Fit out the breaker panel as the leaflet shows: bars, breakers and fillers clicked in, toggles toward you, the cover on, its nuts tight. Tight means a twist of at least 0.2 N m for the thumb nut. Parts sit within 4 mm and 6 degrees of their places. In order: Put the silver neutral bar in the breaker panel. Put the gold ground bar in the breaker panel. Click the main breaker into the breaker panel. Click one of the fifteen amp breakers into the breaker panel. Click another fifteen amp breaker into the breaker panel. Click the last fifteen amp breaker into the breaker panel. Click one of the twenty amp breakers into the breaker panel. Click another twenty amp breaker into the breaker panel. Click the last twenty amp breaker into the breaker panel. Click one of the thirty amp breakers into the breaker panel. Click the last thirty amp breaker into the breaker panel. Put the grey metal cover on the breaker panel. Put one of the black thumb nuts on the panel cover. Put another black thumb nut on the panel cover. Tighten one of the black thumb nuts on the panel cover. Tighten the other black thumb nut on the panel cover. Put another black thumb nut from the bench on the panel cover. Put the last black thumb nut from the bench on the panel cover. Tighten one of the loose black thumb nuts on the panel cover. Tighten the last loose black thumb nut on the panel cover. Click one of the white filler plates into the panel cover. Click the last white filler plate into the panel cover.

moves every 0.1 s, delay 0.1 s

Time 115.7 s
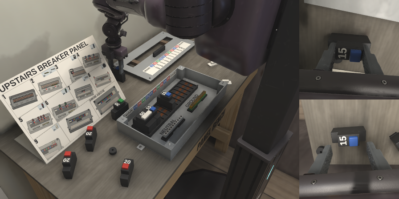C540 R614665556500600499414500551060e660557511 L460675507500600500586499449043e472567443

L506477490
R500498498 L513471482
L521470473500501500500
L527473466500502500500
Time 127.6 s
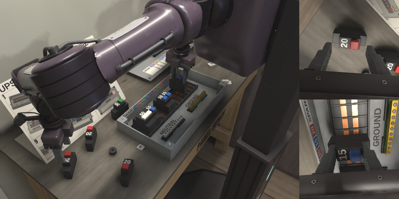C540 R529666476500600501581500441043e565564530 L433664380500600500499500600060e472558329

R507505499
R506507500
R504508500
R502507499
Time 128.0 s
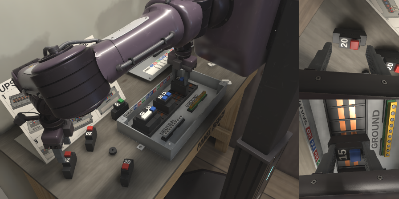C540 R531669476500600500581500441043e567566531 L433664380500600500499500600060e472558329

R501506499
R502506499
R502505500
R502505499
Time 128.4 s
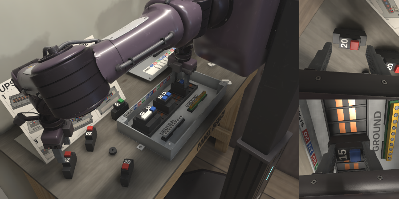C540 R531671476500600501581501441044e566567531 L433664380500600500499500600060e472557329

hold
hold
hold
R502501499
R502498500
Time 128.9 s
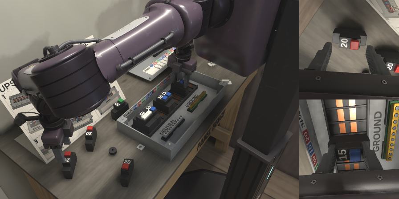C540 R531672476500600501581500441043e566567530 L433664380500600500499500600060e472557329

hold
hold
R502498499500500500514
hold
hold
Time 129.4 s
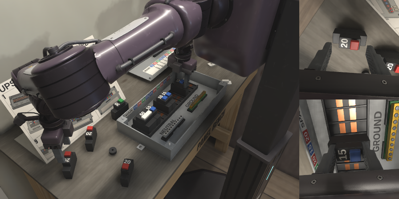C540 R531672476500600501581500441043e566567531 L433664380500600500499500600060e472558329

R503499499
R502499500
hold
hold
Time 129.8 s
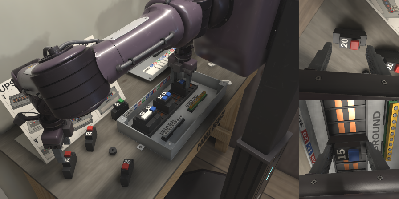C540 R531671475500600501581500441057e567567531 L433664380500600500499500600060e472557329

hold
hold
hold
R503500500
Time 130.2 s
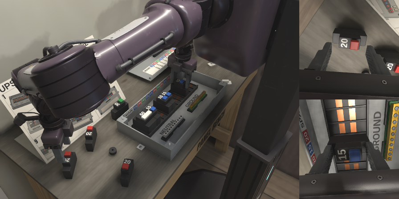C540 R531671476500600500581500441057e567567531 L433664380500600500499500600060e472558329

hold
hold
hold
R501492501 L502503500
R501484502 L504508501500501500500
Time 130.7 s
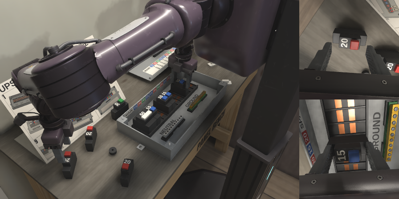C540 R532672476500600501581500441057e567567531 L433664380500600500499500600060e472558329

R505478509 L504514501
R511477517500502500500 L503518501
R518482530500505500500 L502517500
R524488540500508500505 L501513500500500501500
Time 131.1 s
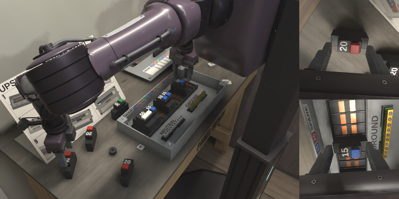C540 R534662481500600501579500439057e576560536 L433671380500600500500500600060e468557333

R527494545499510500500 L502509500
R528497545500511500500 L502505500500500501460
R529498546500511500500e553489504 L502503499500500500460
R529498548500512500500 L501501499500500500460
